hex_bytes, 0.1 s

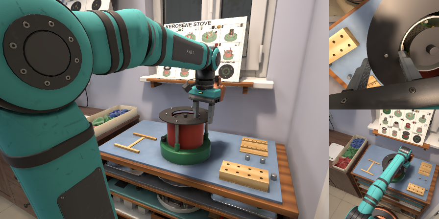R 141 258 674, -1 100 0, -71 -1 71, 53. Camera 449, -1 31 95, 100 3 0

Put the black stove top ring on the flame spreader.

800800800800800800A13
